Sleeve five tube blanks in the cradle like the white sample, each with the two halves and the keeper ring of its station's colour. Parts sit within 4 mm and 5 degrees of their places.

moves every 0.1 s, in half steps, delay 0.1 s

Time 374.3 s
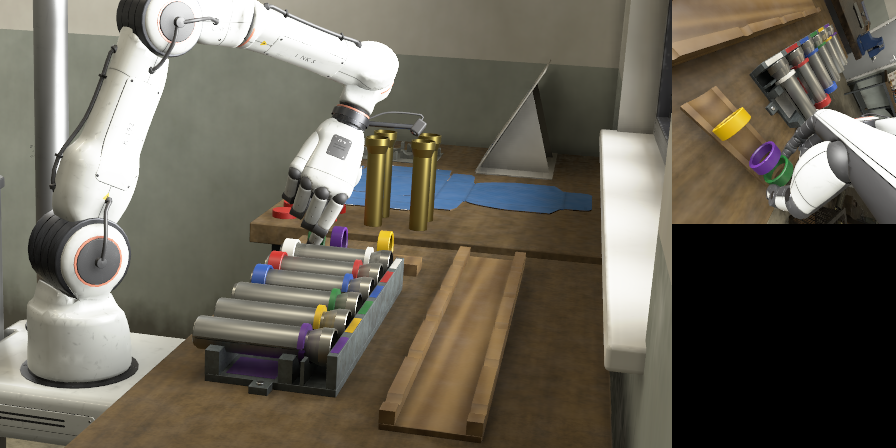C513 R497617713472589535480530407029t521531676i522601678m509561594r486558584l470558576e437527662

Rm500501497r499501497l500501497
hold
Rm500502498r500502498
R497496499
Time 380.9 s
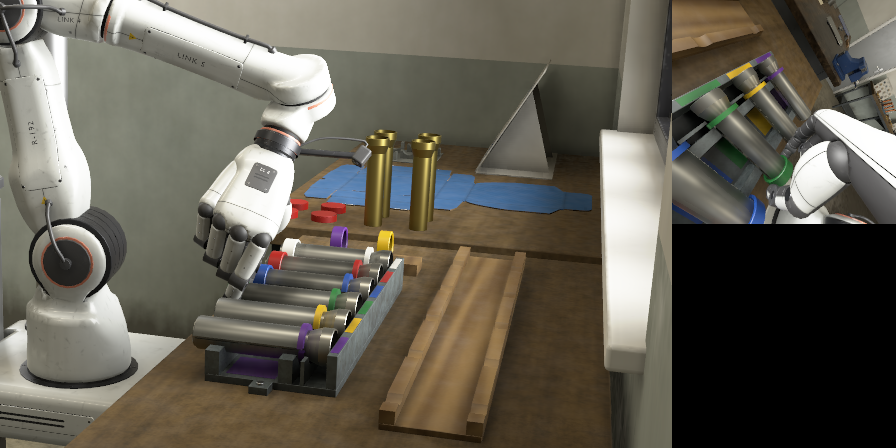C513 R471615620473593526479521404030t522531677i522601678m509564589r485561580l469559573e390524644

R505500497
R507500497
R508498498
R506498499
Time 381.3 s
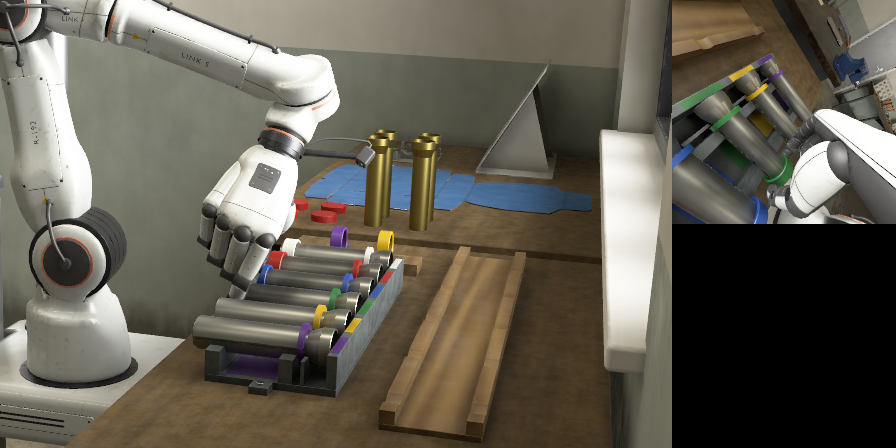C513 R472615620473593526479521404030t522531677i521601678m509564589r485561580l469559573e392523644

R504498498
R504498498
hold
hold
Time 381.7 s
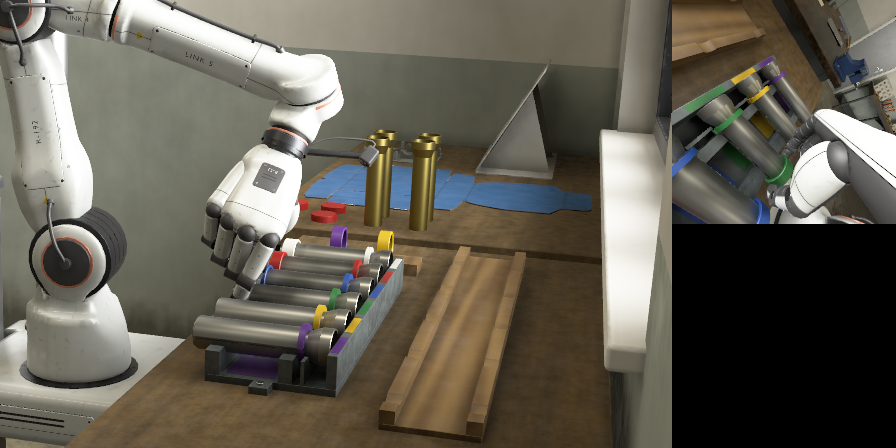C513 R473615619473593526479521404030t522531677i521601678m509564589r485561580l469559573e393523644

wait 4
R499500498
R499502498
R499504498
hold
R500502500
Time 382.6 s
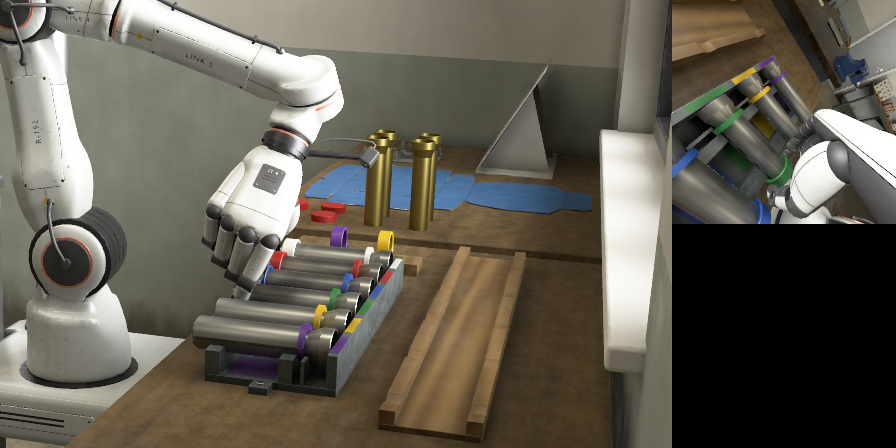C513 R473615619473593526479521404030t521531677i521601678m509564589r485561580l469559573e393523644

R501502502494500501500
R501502502490498502500
R499502503488498503500
R500502504488500503500
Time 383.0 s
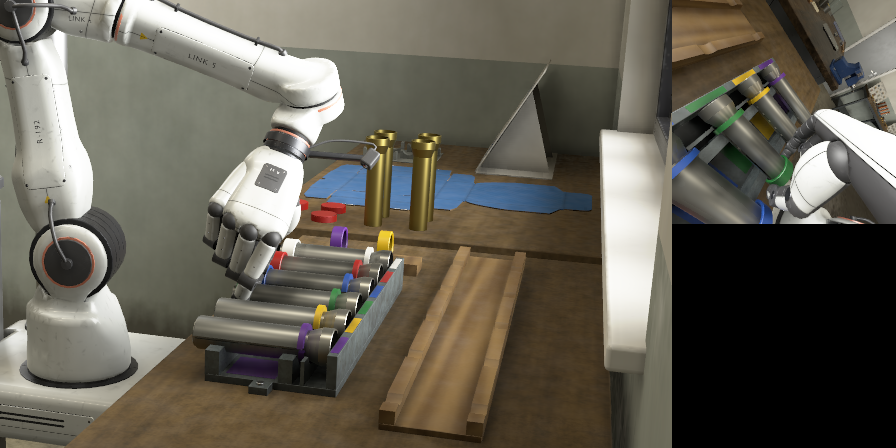C513 R473615619472594520480515403030t521531677i521601678m509564589r485561580l469559573e394523643

R500502504488500503500
R501502502488500503500
R502502504488500503500
R500502504490500502500
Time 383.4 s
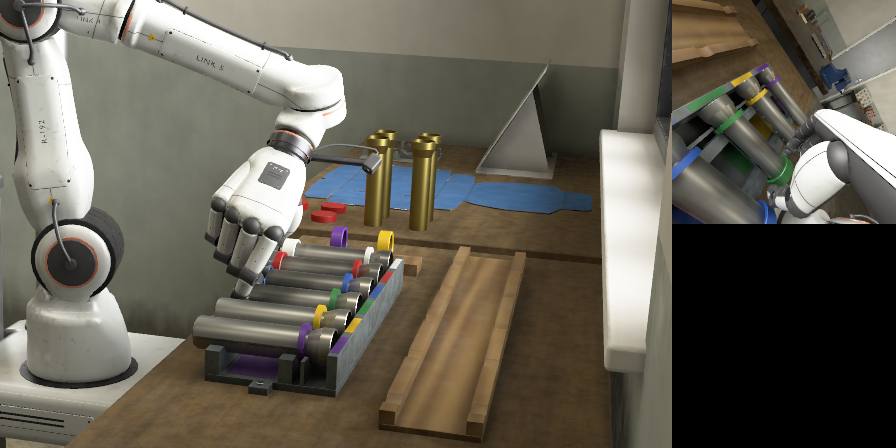C513 R473615620470595511480505402030t521531677i521601678m509564589r485561580l469559573e396522642

R500502504490500502500
R502502504491500504500
R501502502495502503500
hold
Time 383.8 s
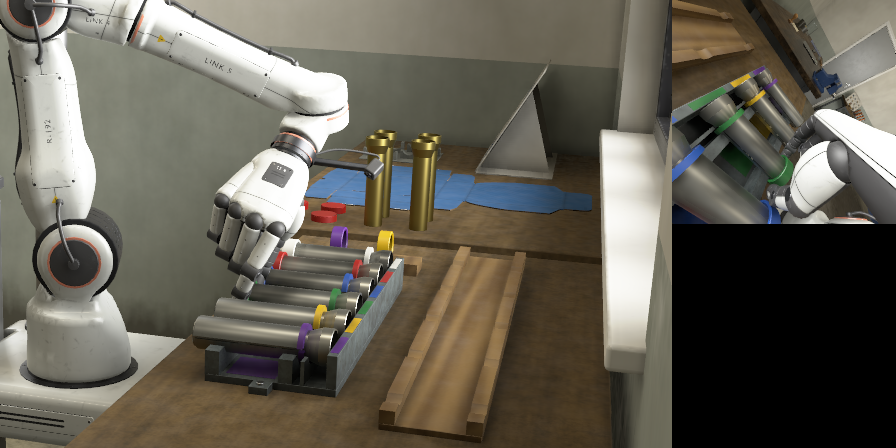C513 R474615620468595505479498402030t521531676i521601678m509564589r485561580l469559573e399522641

R498502501500500500500
hold
hold
R500500500
R500498500
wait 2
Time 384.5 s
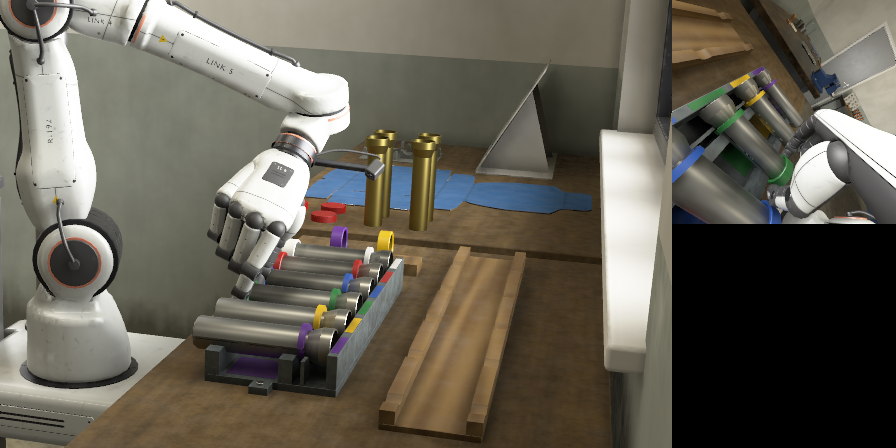C513 R473615620468595505479498402030t521531677i521601678m509564589r485561580l469559573e399522642

hold
hold
hold
Rt501510498i501489498
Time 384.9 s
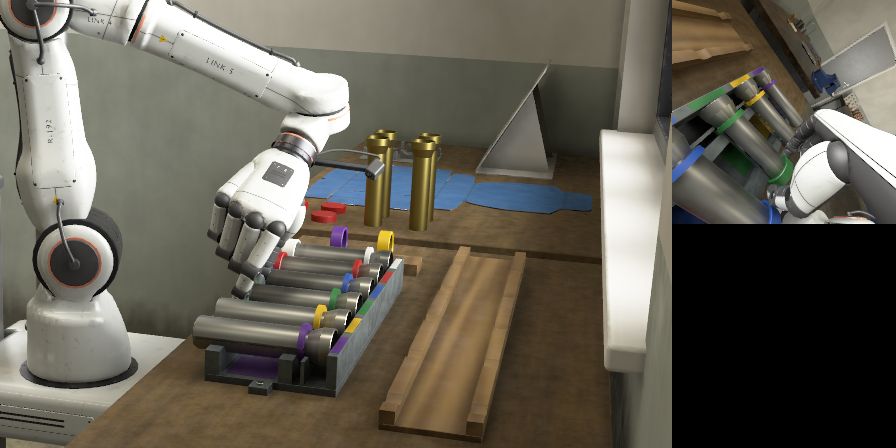C513 R474615620468595505479498402030t521531677i521601678m509564589r485561580l469559573e399522642

Rt500504499i500496499l500501500
Rt500499500i500501500l500500501
Rt500499500i500501500l500499500
Rt500498500i500501500l501499500
Rt500498500i500502500l501500500
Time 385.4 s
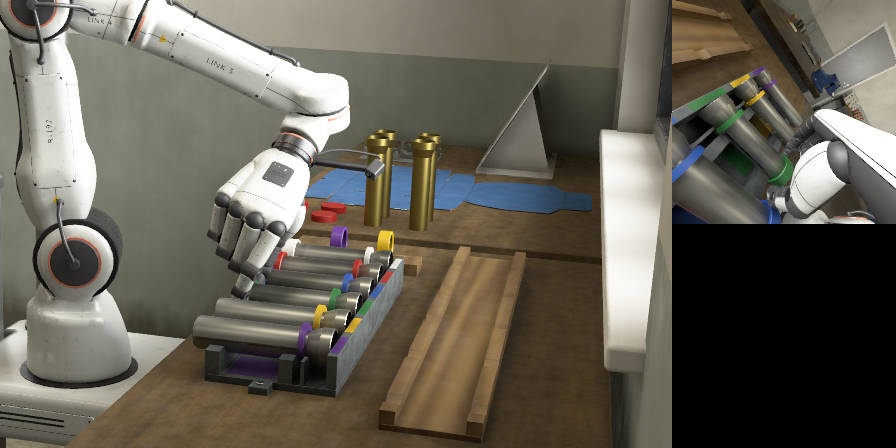C513 R474615620468595505479498402033t521530676i521603678m509564589r485561579l468559573e399522642

Rt500496500i500503500
Rt500495500
hold
Rt500495500
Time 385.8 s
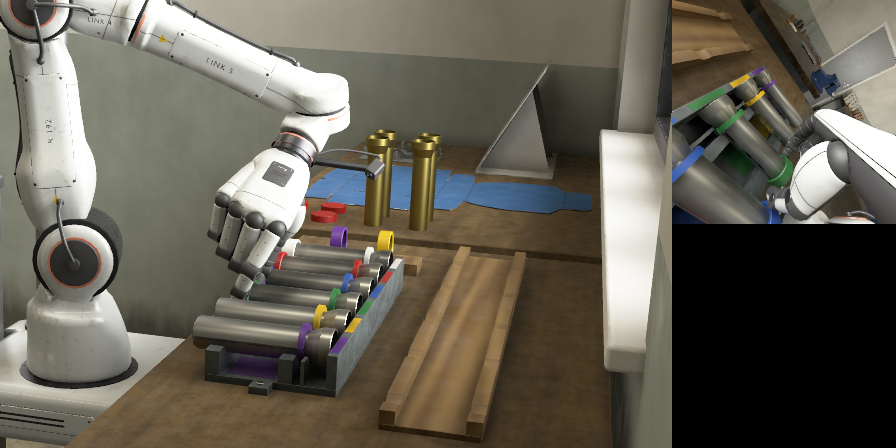C513 R474615620468595505479498402036t521528676i521606678m509564589r485561579l469559573e399522642

hold
hold
Rt501495501
R498496501
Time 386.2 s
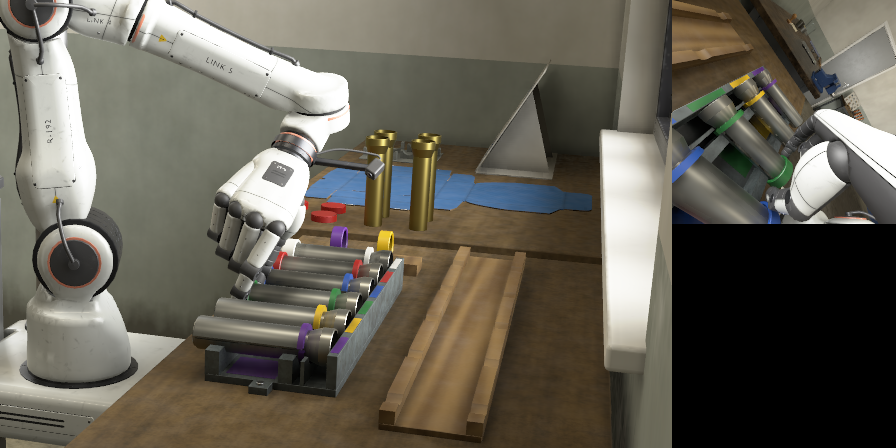C513 R474615620468595505479499402037t521527676i521606678m509564589r485561579l469559573e399522642

R498490501504500500500
R499476498508500498500
R498466496510500498500t500496500
R498474496508500498500
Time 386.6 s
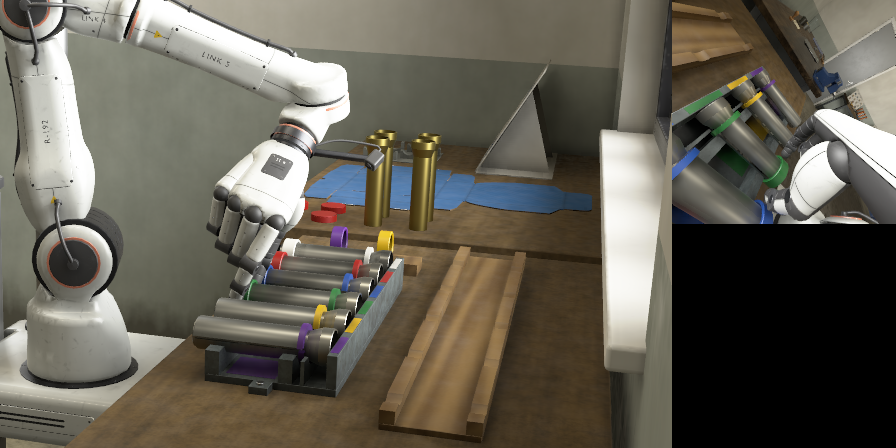C513 R473610620469595510479504402041t522523677i521606678m509564589r485561579l469559573e396522642

R499490498t500502500m500499506r500500504l500500503
Rt500504500m500497510r500497508l501497507
Rm500498511r500498505l501498504
Rm499500508r500498507l501498506
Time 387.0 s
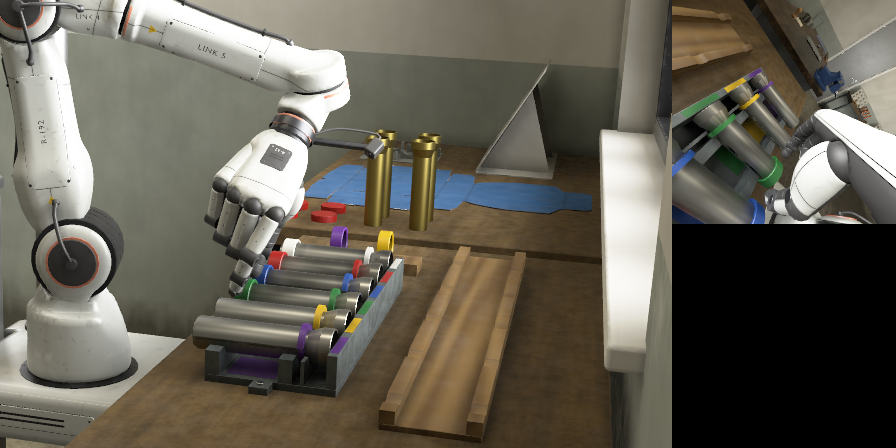C513 R473609620469594512479506402037t522525677i521606678m509561599r485559586l469557578e395523642

Rm499501505r500498507l501499506
Rm500500503
Rm500500502r500500503
Rt500501500
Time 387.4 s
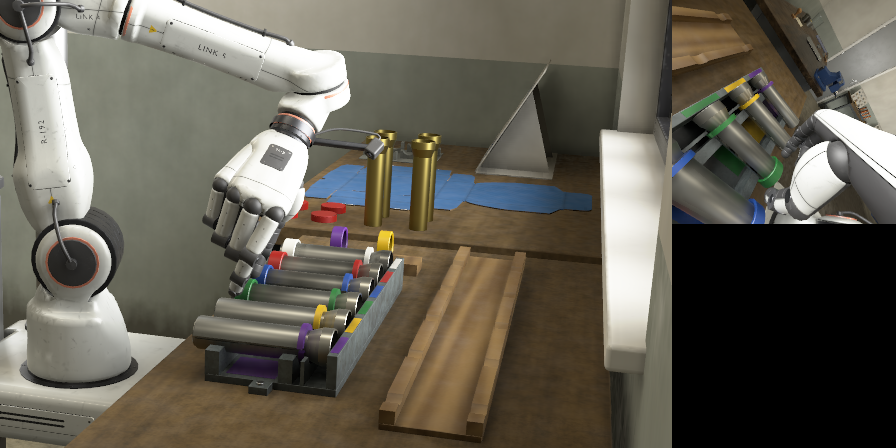C513 R473609620469594512479505402037t522526677i521607678m509561605r485557593l470556584e395523642

hold
hold
hold
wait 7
R503490501t500497500i500502500
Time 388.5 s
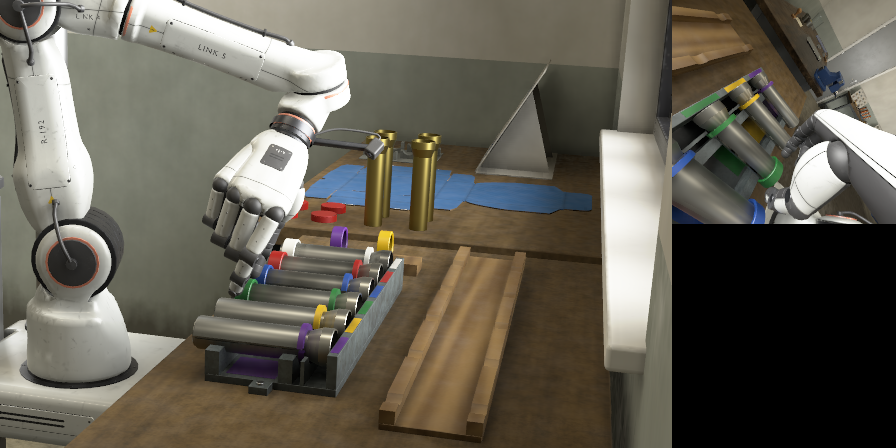C513 R473609620469594512479505402036t522526677i521607678m509561605r486557593l470556584e395523642

R506478504t500494500i500506500
R510466507
R513460509
R524460524502500499500
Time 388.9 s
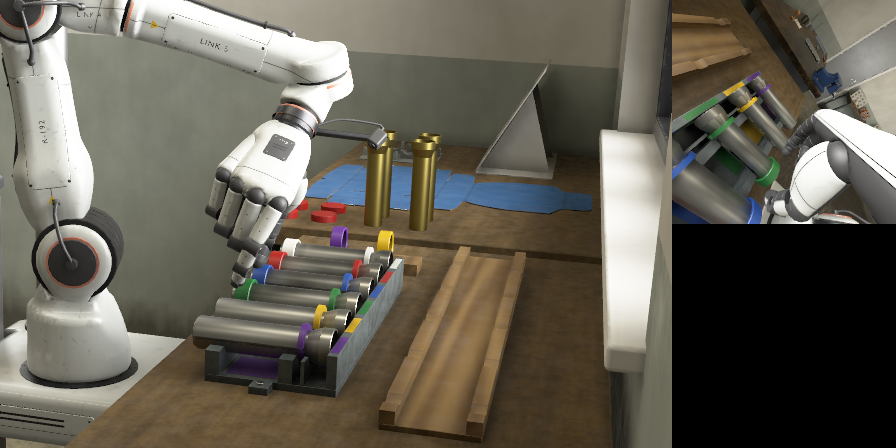C513 R475603621470595512479505402044t522521677i521612678m509562605r486557593l470556584e396522642

R535468541504500500500
R539482557506500499500
R543496568506500499500
R542498573509500500500
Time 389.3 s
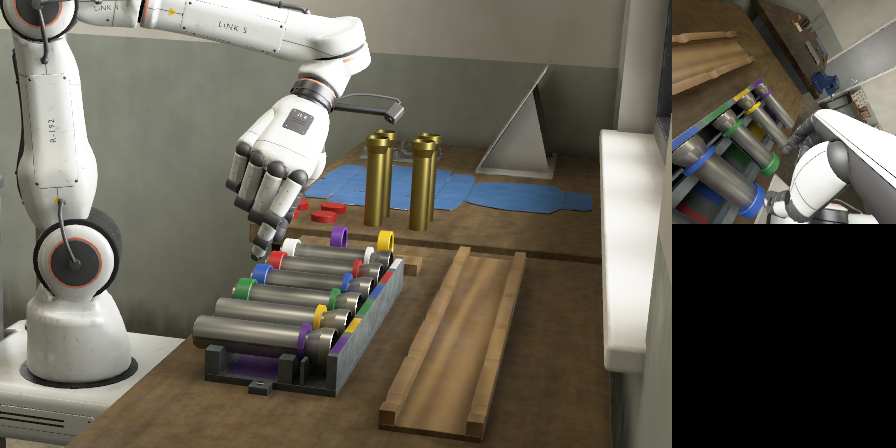C513 R483598631470594514479508403045t522521677i521613678m509562605r486557593l470556584e405521642

R541496574511500499500
R541498574510500498500
R541500576510500498500
R542498573511500499500
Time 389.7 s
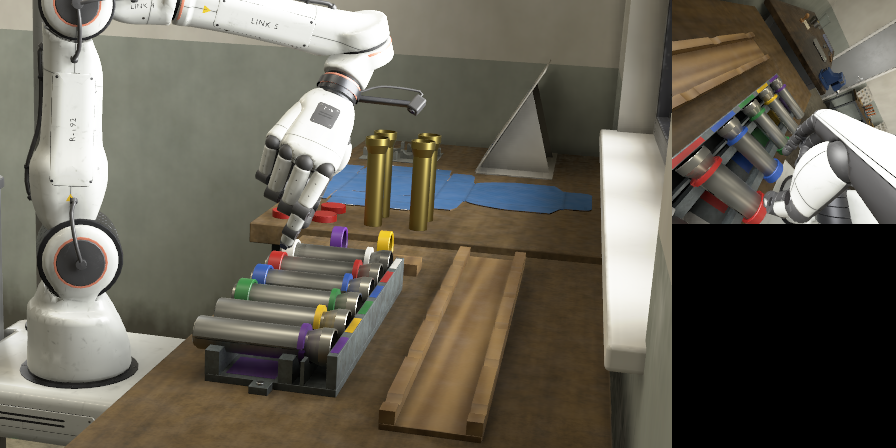C513 R492597648470594518479513403045t522521677i521613678m509562605r486557593l470556584e416521644

R543494570511500499500
R545494569510500498500
R545496569510500498500
R548496570510500498500
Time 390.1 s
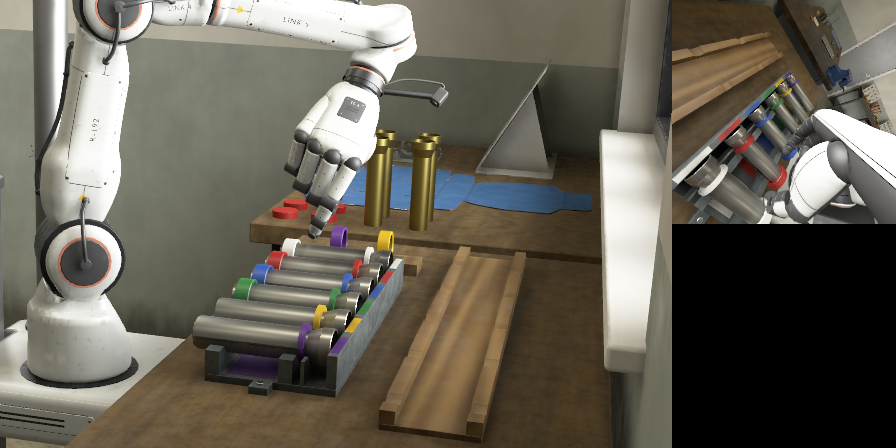C513 R502596664470593523480518404045t522521677i521613678m509562605r486557593l470556584e428523649

R547498569510500498500
R546498571510500498500
R542496573510500498500
R541494574510500498500
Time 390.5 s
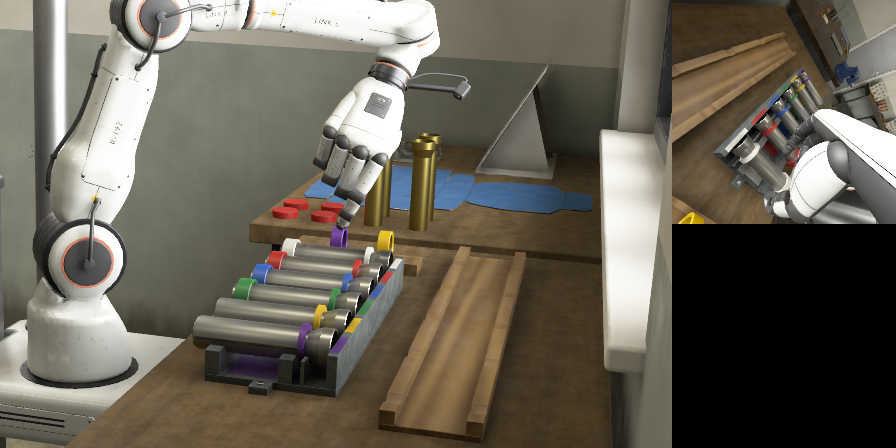C513 R512596680471591528480523405045t522521677i521613678m509562605r486557593l470556584e440526655

R541494574510500498500
R540498572510502498500
R538506568510502498500
R533528557506500499500
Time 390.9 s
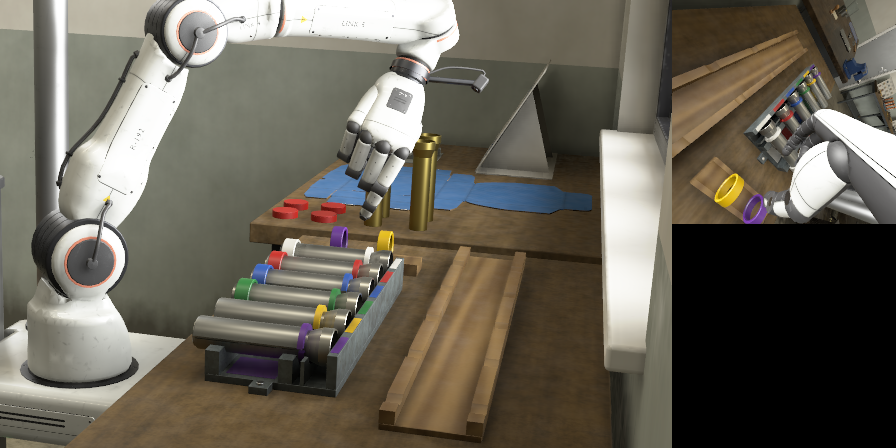C513 R521595696471590533480528406045t522521677i521613678m509562605r486557593l470556584e451533663

R526546543
R515550524
R507546510
R502538504
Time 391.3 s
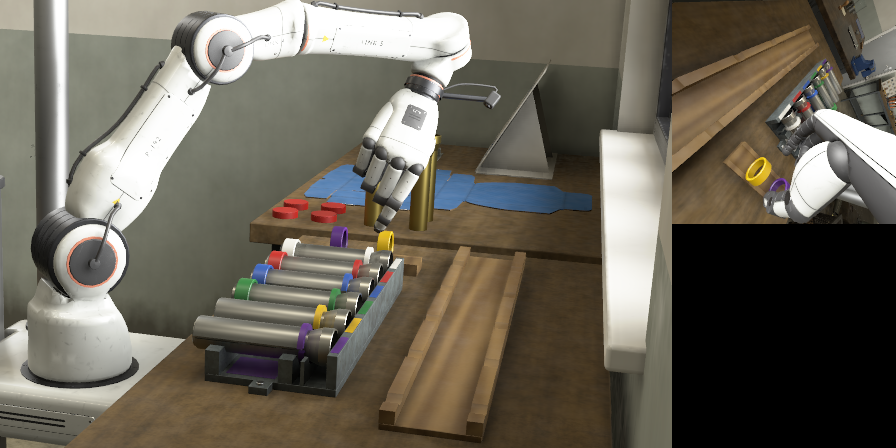C513 R526605704471590534480529406045t522521677i521613678m509562605r486557593l470556584e457537667

R498526501
R497510499
R499502498
R499498498
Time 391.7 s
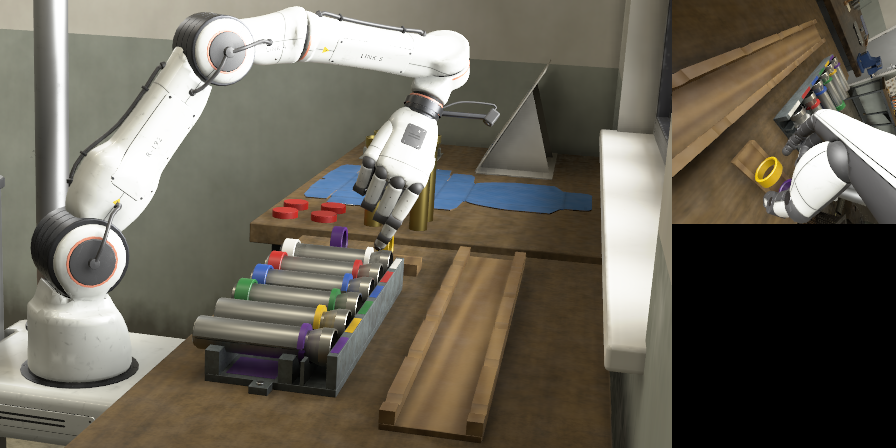C513 R527610705471589534480529407045t522521677i521613678m509562605r486557593l470556584e457537667

hold
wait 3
R497496497
hold
R497498499
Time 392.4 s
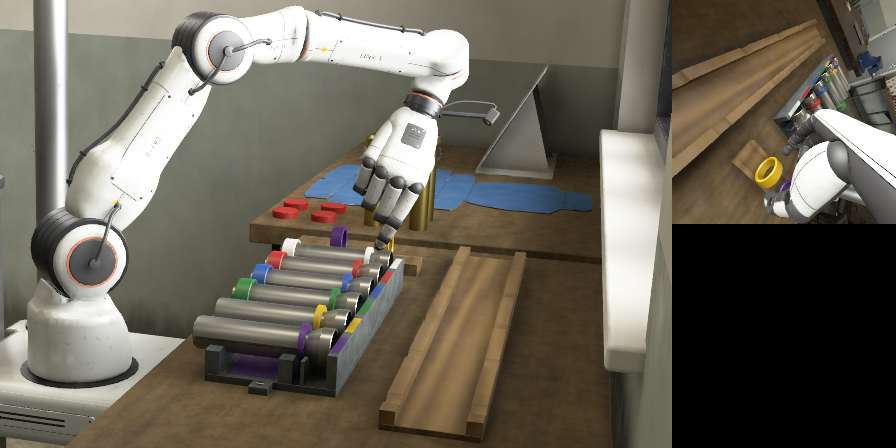C513 R527610705472589534480530407045t522521677i521613678m509562605r486557593l470556584e456536667

hold
hold
hold
R497502499
R498504501
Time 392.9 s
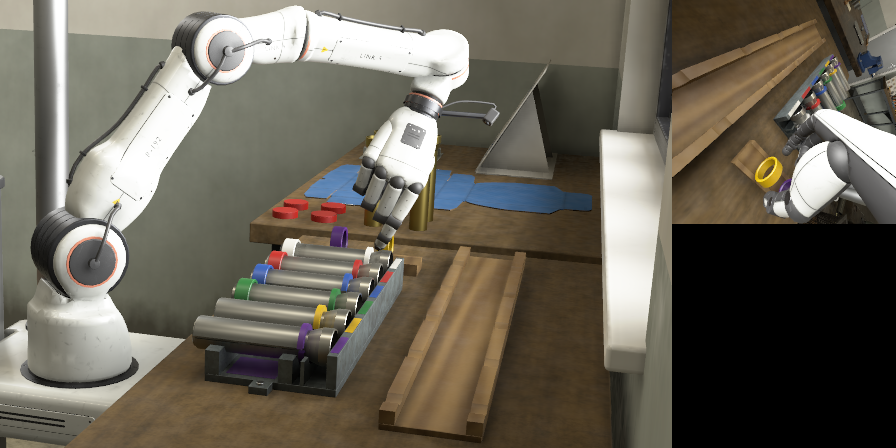C513 R527611705472589534480530407045t522521677i521613678m509562605r486557593l470556584e456536667

R496506502502500499500
R496508502
R498510501
R499510503
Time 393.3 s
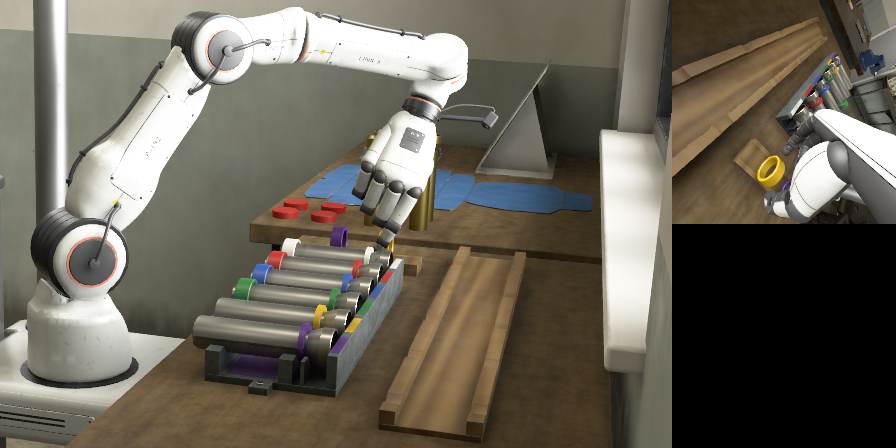C513 R527613706472589535480530407045t522521677i521613678m509562605r486557593l470556584e456537667

R498510501
R499508498
R499508498
R500508500
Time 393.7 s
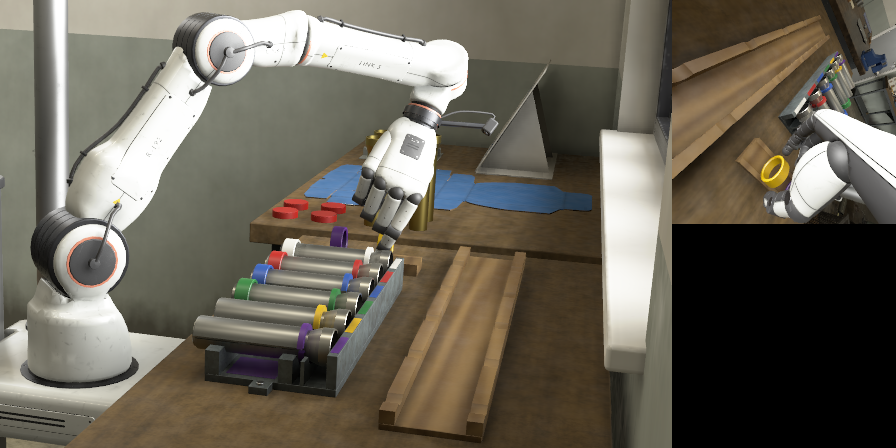C513 R527615706472589535480530407045t522521677i521613678m509562605r486557593l470556584e457537667

R500508500
R497508499
R497506499
hold
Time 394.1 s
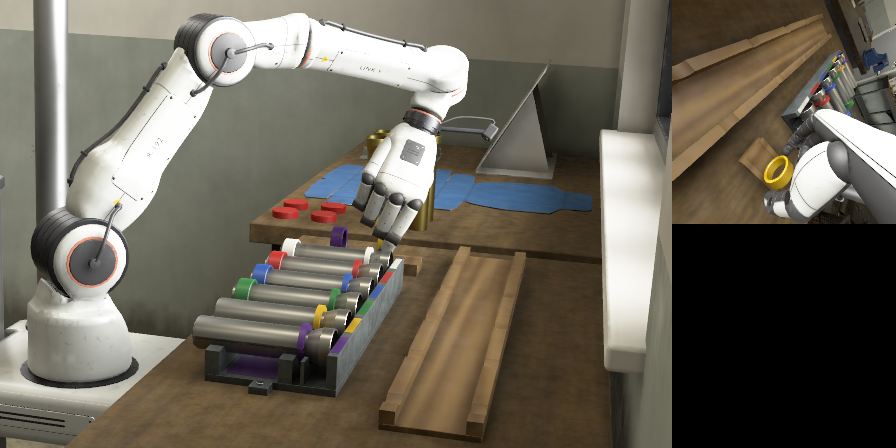C513 R527617706472589535480530407045t522521677i521613678m509562605r486557593l470556584e457537668

hold
R496498500t500504500i500498500
R493498499t500507500i500495500
Rt500507500i500495500
R497498499t499505500i500494500
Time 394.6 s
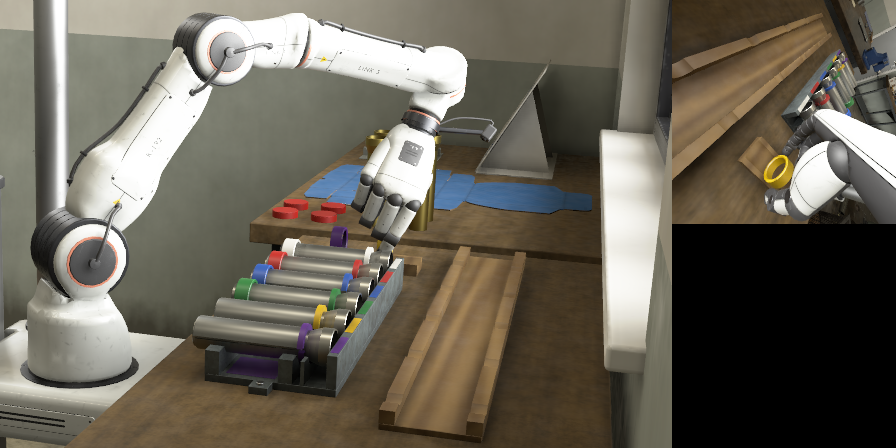C513 R526617706472589535480530407037t522527677i521609678m509562605r486557593l470556584e457537667

Rt500504500i500494500
Rt500504500i500494500
Rt500505500i500494500
Rt500500499i500494500
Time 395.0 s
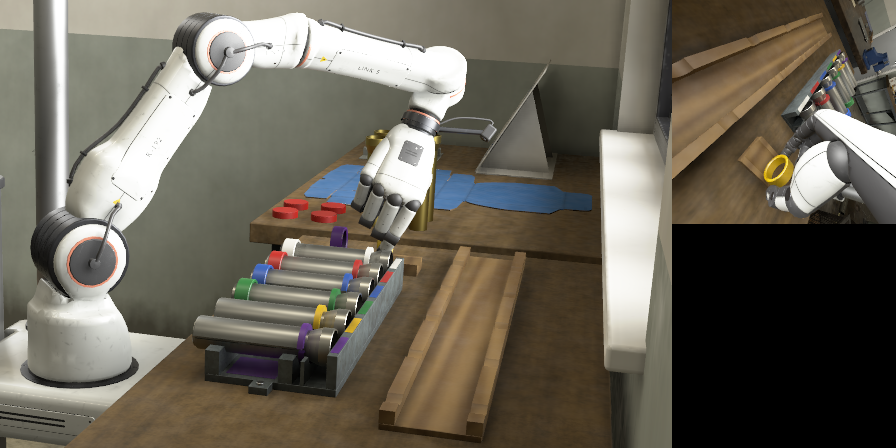C513 R526618706472589535480530407031t521530677i521603679m509561605r486557593l470556584e457537667

Rt500503499i500496499
Rt501509498i501492498m500500497r500500497l500500498
Rt501514498i501488497m500500495r500500496l501501496
Rt501514498i501488498r500500496
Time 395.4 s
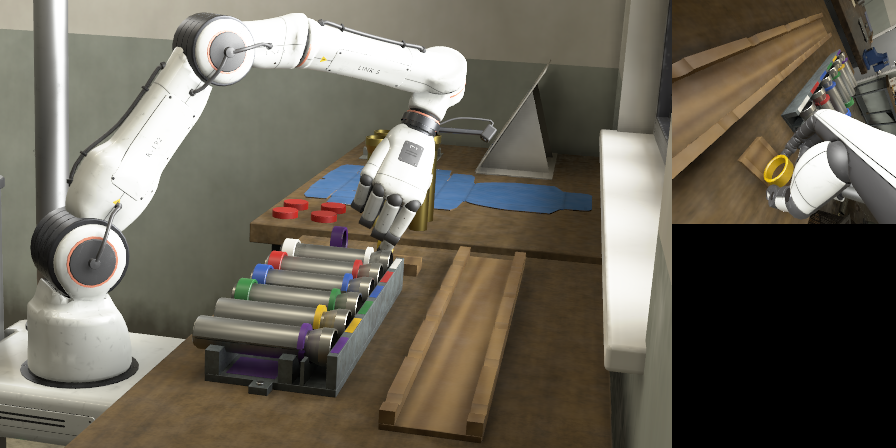C513 R526618706472589535480530407029t521531676i522601678m509562602r486557591l470556582e457537667

Rm500500495r500500496l501501496
Ri501488498m500500496r500501496l501501497
R499496498m500500496r500501496l500501497
R498488496m500500496r500501496l500501497
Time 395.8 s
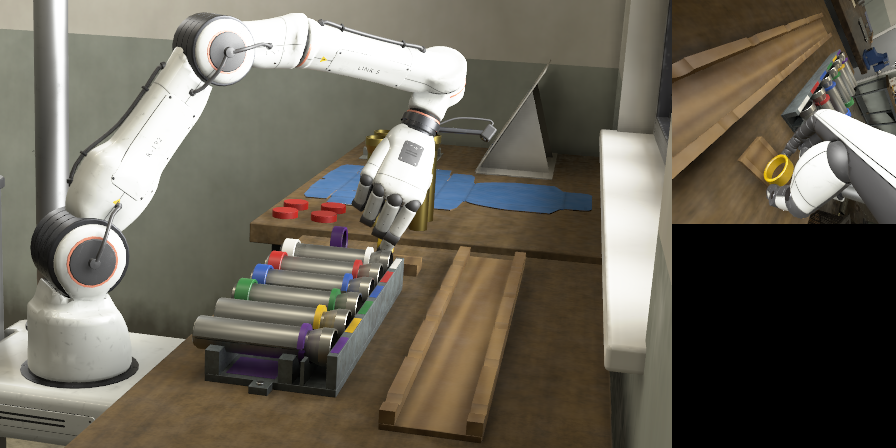C513 R526618706472589535480530407029t521532677i521601678m509562596r486558586l470557578e457537668

R497474495m500500496r500501496l500501497
R496458495m500500496r500501496l500501497
R496446495m500501497r500501497l500501497
R497436493
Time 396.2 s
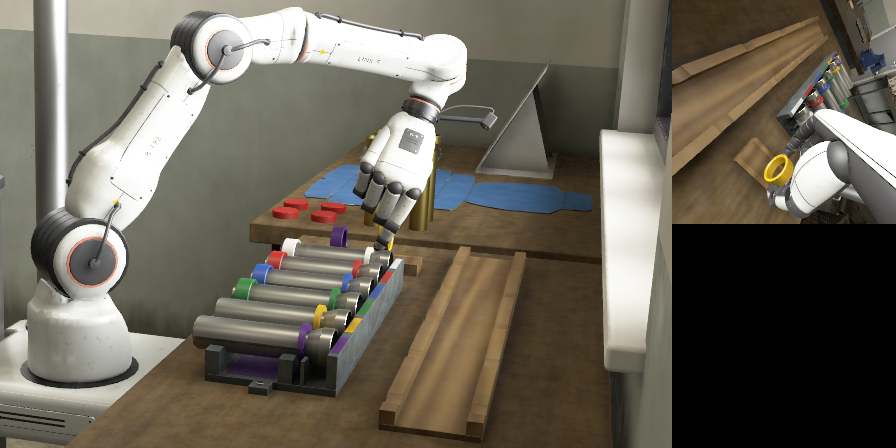C513 R526610706472589535480530407029t521532677i521601678m509562591r486559581l469559574e456536667

R492430484m500502498r500502498
R476444463498500501500
R458462442496500502500
R450482430496500502500
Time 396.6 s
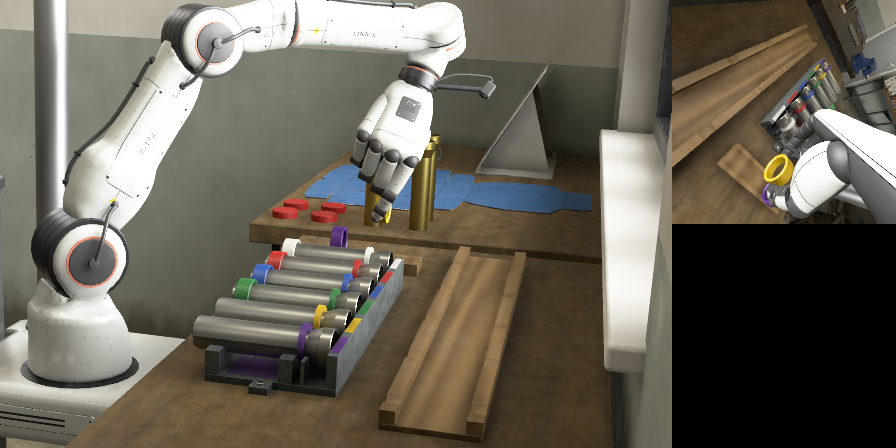C513 R522598698472590534480529407030t521532677i521601678m509564589r486561580l469559572e450532662

R449492427496500500500
R450498424494500501500
R449498422
R451498421495500503500
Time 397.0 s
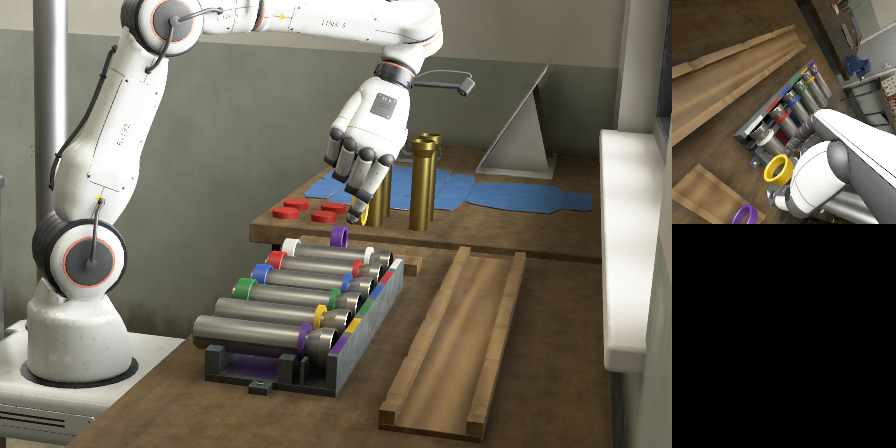C513 R511597682473590533480528406030t521532677i521601678m509564589r486561580l469559572e436525653

R450498420492500502500
R449496422492498502500
R448494425493498503500
R448496425493500503500
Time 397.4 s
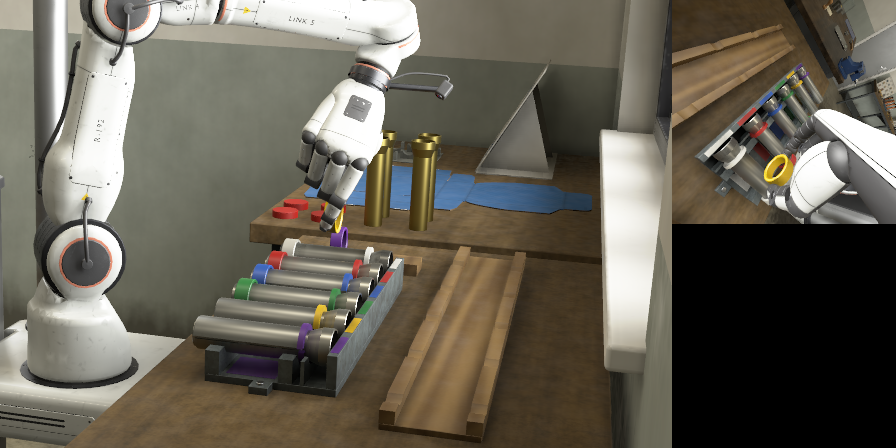C513 R500596665472591530480525405030t521532677i521601678m509564589r486561580l469559572e423522647

R447500423492500502500
R448502425
R450502424494500501500
R450500424492500502500
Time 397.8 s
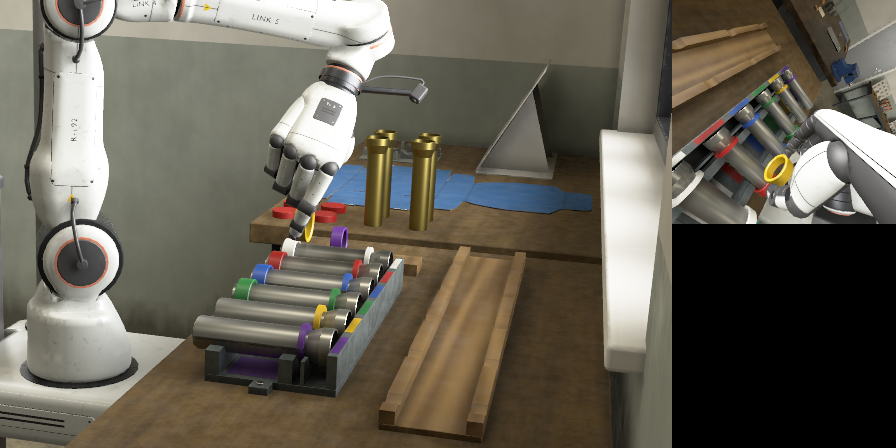C513 R489596649473592527479522405030t521532677i521601678m509564589r486561580l469559572e409521642

R450498424
R449498422493500503500
R447498423493500503500
R449500422492498502500
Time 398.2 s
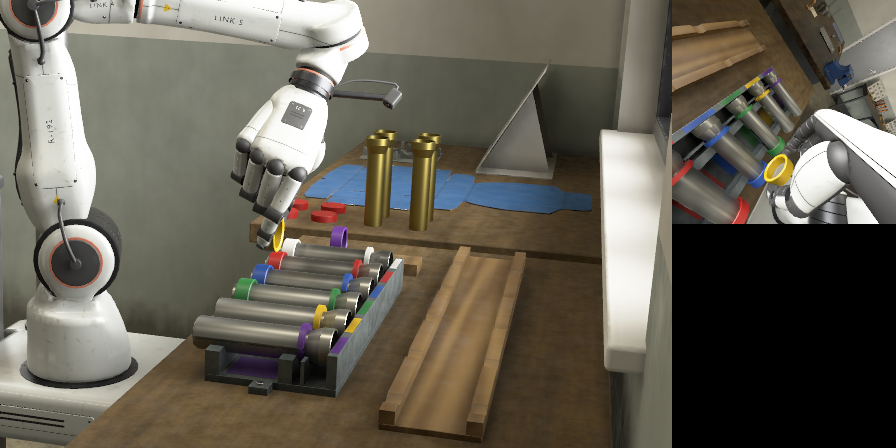C513 R478596632472593524479519404030t521532677i521601678m509564589r486561580l469559572e396522641

R452500425492498502500
R452500425
R453502427492500502500
R451508428492500502500
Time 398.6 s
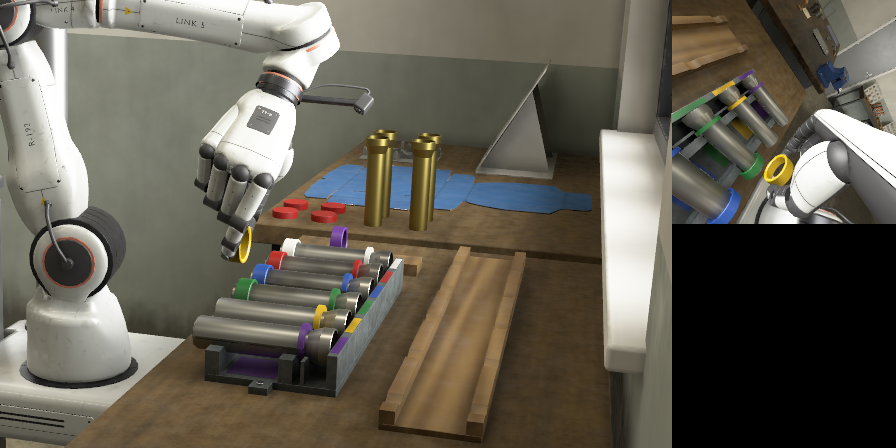C513 R467596616472594521479516403030t521532677i521601678m509564589r486561580l469559572e385525645

R453516431492500502500
R466536445t500512498
R481554463
R494558477
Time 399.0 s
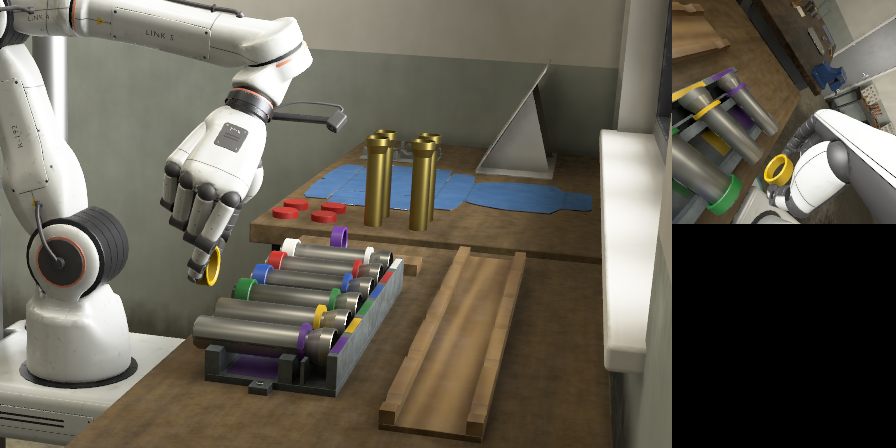C513 R460604604472594520479514403030t521532677i521601678m509564589r486561580l469559572e381527650

R500552487
R502540495
R501526497
R501514497
